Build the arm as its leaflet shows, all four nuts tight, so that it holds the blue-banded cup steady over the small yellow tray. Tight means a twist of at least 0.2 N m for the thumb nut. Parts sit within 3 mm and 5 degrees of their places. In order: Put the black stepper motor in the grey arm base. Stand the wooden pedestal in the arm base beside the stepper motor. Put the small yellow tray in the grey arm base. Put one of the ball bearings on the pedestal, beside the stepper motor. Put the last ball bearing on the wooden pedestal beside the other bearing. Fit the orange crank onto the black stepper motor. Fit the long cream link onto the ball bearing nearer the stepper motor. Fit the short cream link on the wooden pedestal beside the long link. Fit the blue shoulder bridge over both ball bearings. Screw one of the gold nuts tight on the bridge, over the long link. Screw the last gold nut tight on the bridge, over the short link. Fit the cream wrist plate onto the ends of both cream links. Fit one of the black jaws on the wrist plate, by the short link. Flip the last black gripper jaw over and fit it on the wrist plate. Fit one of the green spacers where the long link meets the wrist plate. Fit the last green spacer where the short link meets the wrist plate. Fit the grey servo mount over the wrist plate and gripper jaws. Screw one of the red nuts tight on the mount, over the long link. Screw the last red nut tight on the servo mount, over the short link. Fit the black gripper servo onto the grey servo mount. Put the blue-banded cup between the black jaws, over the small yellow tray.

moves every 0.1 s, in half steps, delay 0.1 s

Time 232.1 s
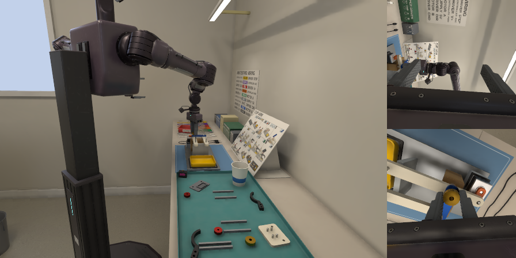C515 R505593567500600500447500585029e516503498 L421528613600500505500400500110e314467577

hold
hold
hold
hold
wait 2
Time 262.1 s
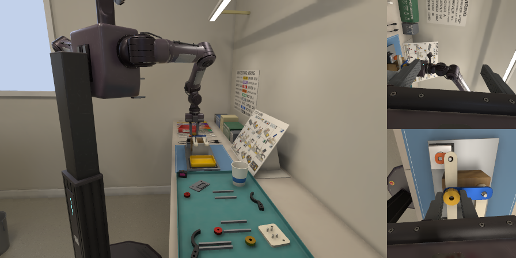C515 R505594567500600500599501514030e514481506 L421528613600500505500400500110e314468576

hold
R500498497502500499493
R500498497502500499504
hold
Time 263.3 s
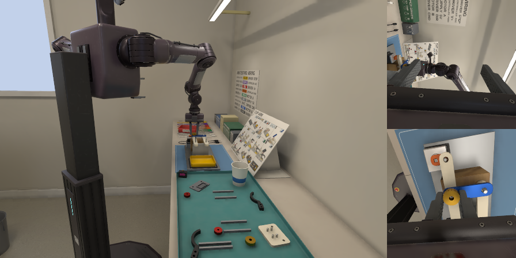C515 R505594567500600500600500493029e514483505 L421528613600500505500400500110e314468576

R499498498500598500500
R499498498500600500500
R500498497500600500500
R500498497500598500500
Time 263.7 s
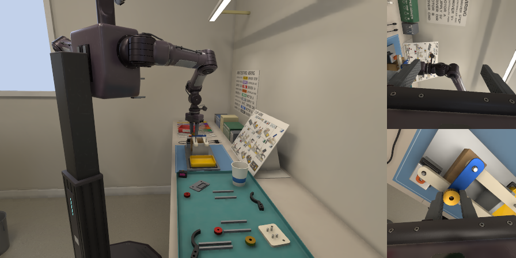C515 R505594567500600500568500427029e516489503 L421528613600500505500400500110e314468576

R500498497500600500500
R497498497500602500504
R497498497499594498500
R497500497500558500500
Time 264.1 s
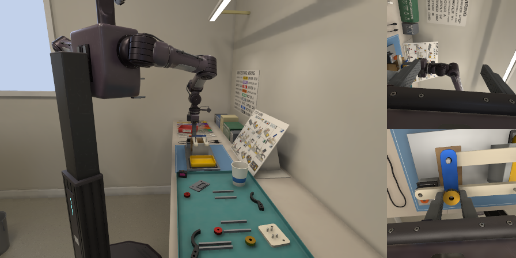C515 R505594567500600500493500400030e517496500 L421528613600500505500400500110e314468576

R500500497501522502500
hold
R500500497500502500500
hold
hold
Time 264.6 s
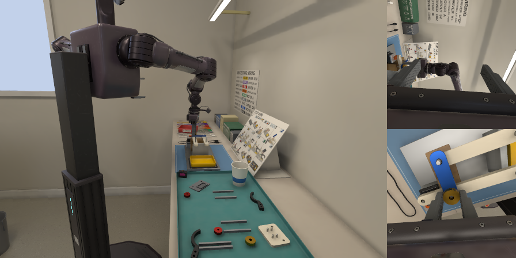C515 R505594568500600500484500401029e517497500 L421528613600500505500400500110e314468576

R500500497500548500500
R500500497500594500500e495516504
R502500499500608500500
R500498497500602500500
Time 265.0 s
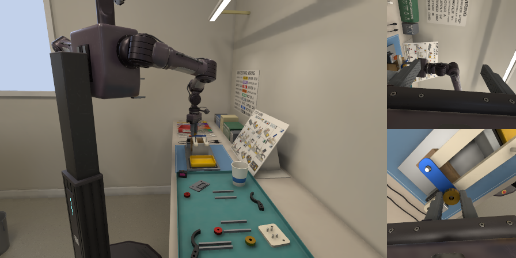C515 R505594568500600500435500424030e517500499 L421528613600500505500400500110e314468576

R500498497500566500500
hold
hold
hold
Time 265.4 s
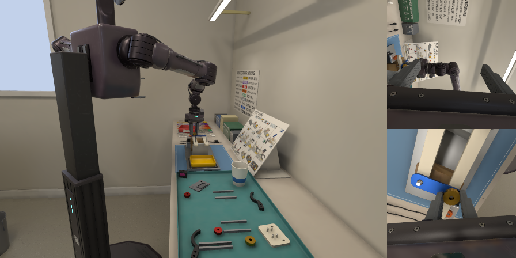C515 R505594568500600500416500446029e516502498 L421528613600500505500400500110e314468576

R500498497500502500504
R500498497500502500513
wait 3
R500500497500500500500
hold
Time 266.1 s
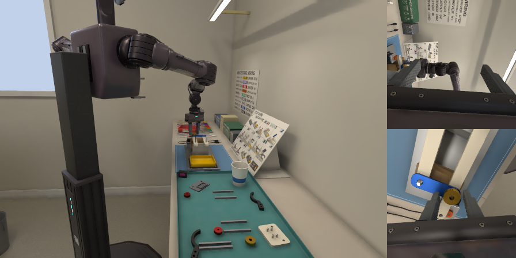C515 R505594568500600500416500446042e516502499 L421528613600500505500400500110e314468576

hold
hold
R499482496e502482506
R499464496e507464505
R501446494e510450500
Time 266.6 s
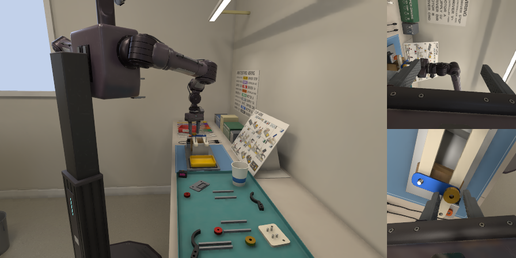C515 R505591568500600500416500446042e517500499 L421528613600500505500400501110e314468576

R503436487e512438498
R510442458e526442469
R515458426e538462441
R522484403
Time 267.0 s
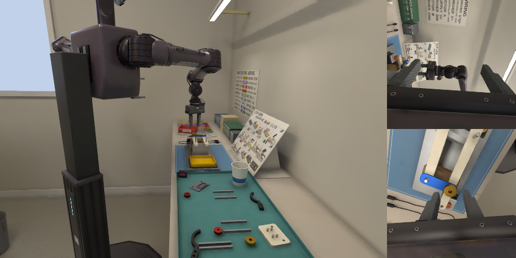C515 R506580562500600500416500446042e521488495 L421528613600500505500400501110e314468576

R524504396
R523516392500498500500
R523516394
R523514394
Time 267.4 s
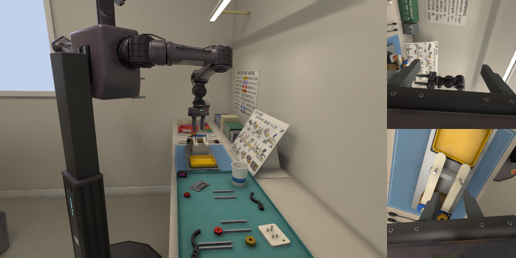C515 R512581537500600500416500445042e531487470 L421527613600500505500400500110e314468576

R523514392
R523516392e501496399
R523516392e494492400
R524516393
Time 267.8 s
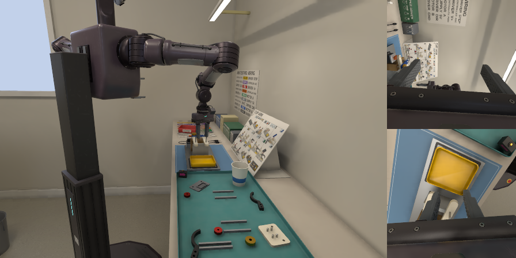C515 R516584517500600500416500445042e532487452 L421527613600500505500400500110e314468576

R524516393498498501500
R524516393
R523518392
R523520394
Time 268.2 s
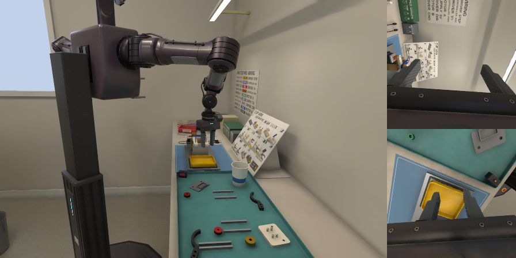C515 R523588491500600500417500444042e524487424 L421528613600500505500400500110e314468576

R523520394
R521520396
R523520394
R523520394502498499500
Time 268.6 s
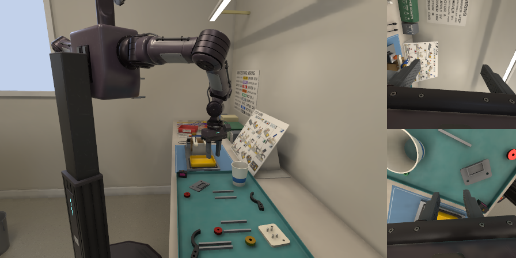C515 R528593468499600500417499444042e512485406 L421527613600500505500400500110e314468576

R524520396
R521522396
R521524396
R522524397e462492472
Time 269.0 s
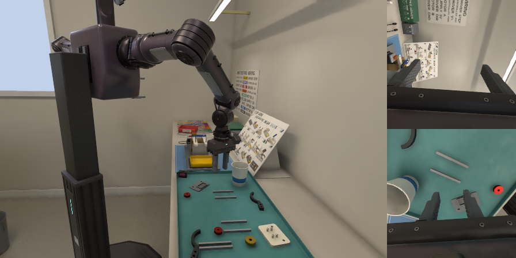C515 R533598445500600501417500443042e501482396 L421527613600500505500400500110e314469576

R522524397e471496480
R522524397e479496486
R521524396e485494491
R522524397e495498497
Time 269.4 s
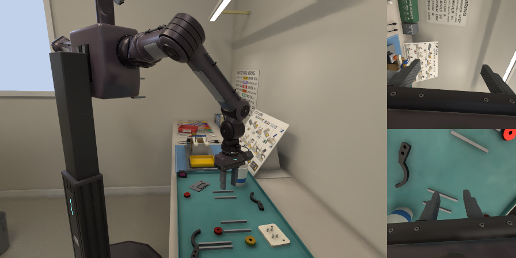C515 R538603425500600501417500444042e496481393 L421527613600500505500400500110e314468576

R521524396499498498500
R522524397
R521526398
R521526398500500500500
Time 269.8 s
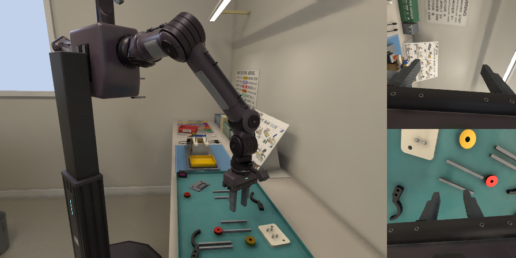C515 R544609399500600500418500443042e497480394 L421528612600500505500400500110e314468577

R521524401e537508527
R517524422e544510532
R509522447e538512531
R504510473
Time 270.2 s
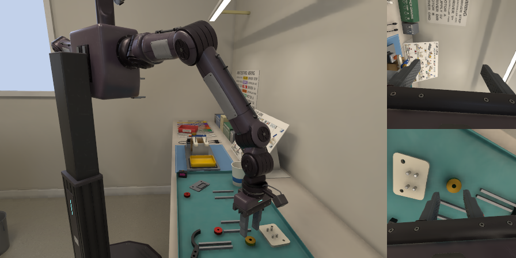C515 R547615383499600501418500443042e504482399 L422527612600501505501400500110e314469576

hold
hold
R496498498
hold
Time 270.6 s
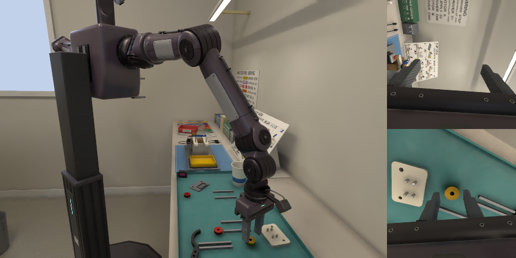C515 R548615381500600500418500443042e507483401 L421527613600500505500400500110e314468576

R497502500
R498512501
R497524503
R497524503
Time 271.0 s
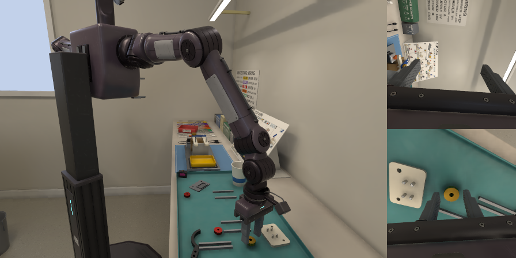C515 R548617381500600500418500443042e508484402 L421527612600500505500400500110e314468576

R496518501
hold
R496502498
hold
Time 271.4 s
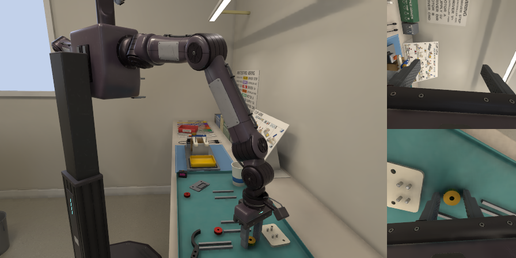C515 R547621382500600500418500443042e511487406 L422527613600500505500400500110e314468576

R497498500499498498493
hold
R498498501500500500500
hold
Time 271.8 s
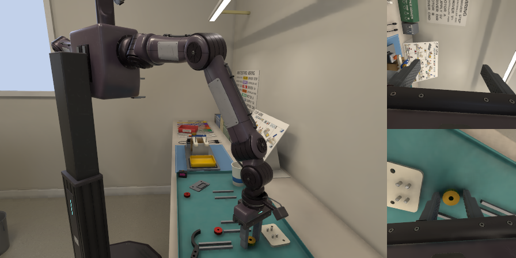C515 R547621382500600500418500442038e511487406 L421527612600500505500400500110e314468576

R499498498500500500493
hold
R497498500500500500493
hold
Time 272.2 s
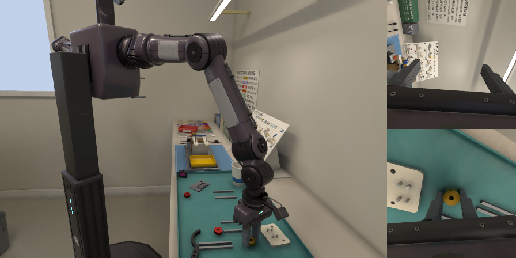C515 R547621381500600500418500442029e511487406 L422527612600500505500400500110e314468576

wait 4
R497500500
R496500501
hold
hold
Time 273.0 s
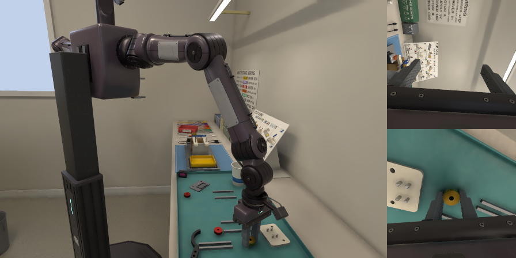C515 R547621382500600500418500442029e511487406 L421527613600500505500400500110e314468576

hold
R496476511500494500500e483480483 Le502500499
R494454528500486500500e466458468
R491446553500468500500e466452471
R488454584502454499500e475462482
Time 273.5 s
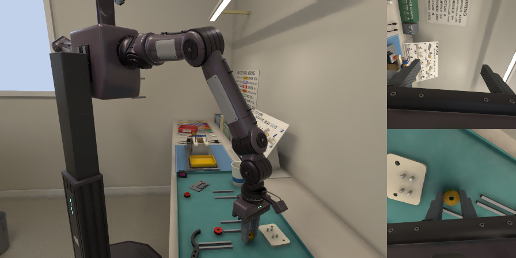C515 R546616384500600499421500438029e507482402 L422527612600501505501400500110e314468576

R487466595500446500500e484472490
R487470598500444500500e485482491
R488474600500444500500
R487476598500444500500
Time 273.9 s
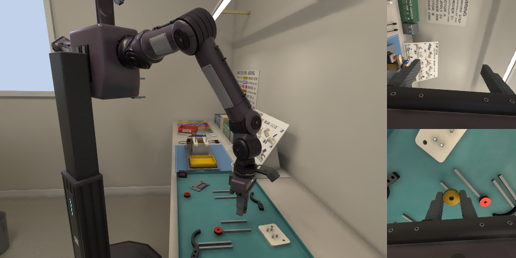C515 R544608404501600500451500413029e503475398 L421528613600500505500400500110e314468576

R485474597501444502500
R485474597501444502500
R485474599500444500500
R485476599500446500500
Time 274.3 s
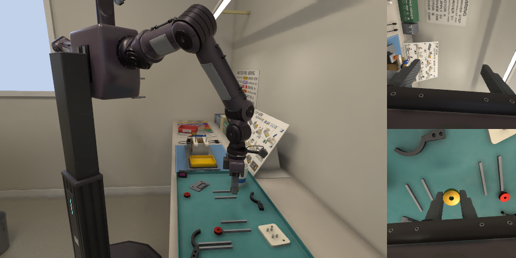C515 R541602429500600500497500400029e504475400 L421527613600500505500400500110e314468576

R486476601500444500500
R487476598500444500500
R487476598500444500500
R487478598501444502500
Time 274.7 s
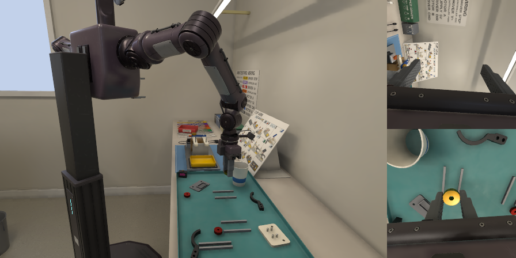C515 R539598448501600500534499406029e508478402 L421528613600500505500400500110e314468576

R485478597501446502500
R485478597500446500500
R487480598500444500500
R487480598500444500500e541536557
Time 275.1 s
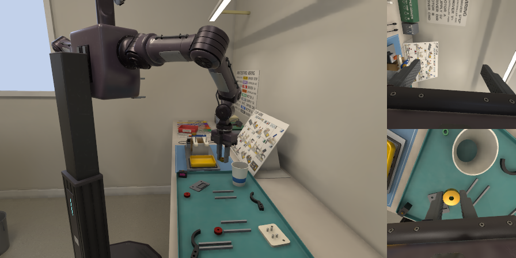C515 R536592472500600500574500433029e517488413 L421528613600500505500400500110e314468576

R487480598500444500500e541530567
R487480598500444500500e539528574
R487482595500446500500e534528578
R485482597500446500500e532522587
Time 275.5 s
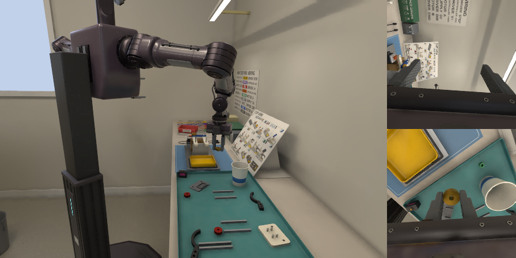C515 R533589492500600500594500465029e523492424 L421528613600500505500400500110e314468576

R485484597500444500500e529514593
R485484597502444499500e525496598
R485484597502444499500e522478603
R487482598502444499500e515466608
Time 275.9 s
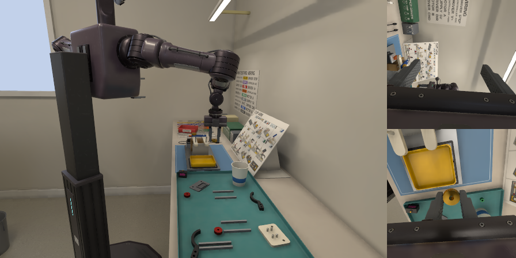C515 R530585516500600500599500512029e531493449 L421528613600500505500400500110e314468576

R488482597500446500500e506476606
R487484595500446500500e496478601
R487486595500444500500e488470603
R488484597502444499500e480462606
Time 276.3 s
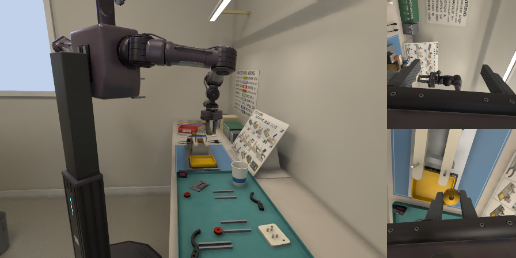C515 R527582535500600500588500547029e531489466 L421528613600500505500400500110e314468576

R487484595502444499500e472472602
R487486593500446500500e465488600
R489508586500450500500e457504596
R492534570502458499500e456518582
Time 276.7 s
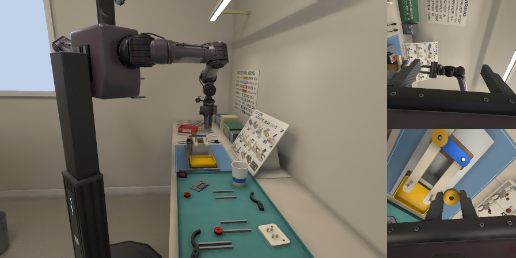C515 R525579557500600500561500580029e525483488 L421527613600500505500400500110e314468576

R494540541503474500500
R499536511
R500522497
hold
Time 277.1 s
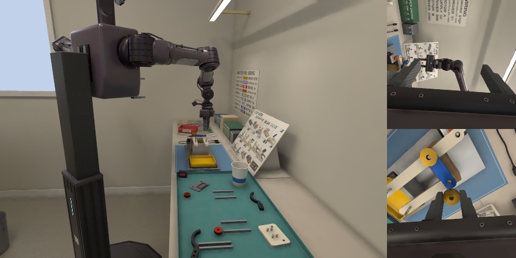C515 R523587568500600500542500591029e518487500 L421528613600500505500400501110e314468576

R498498494500500500500
hold
hold
hold
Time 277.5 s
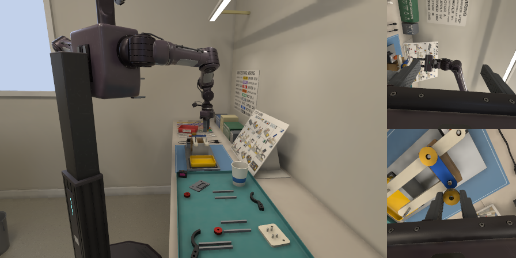C515 R523588568500600500543500590029e518487500 L421528613600500505500400500110e314468576

R502498496
R502498493
hold
hold
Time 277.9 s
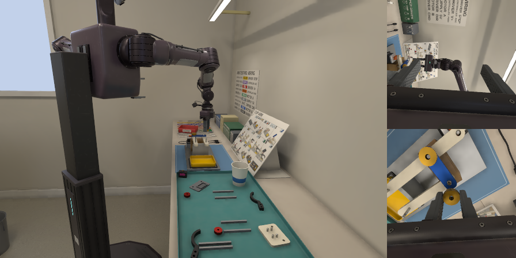C515 R524588568500600500543500590029e518487500 L421528613600500505500400500110e314468576

hold
R490506500
R480516504
R480518504
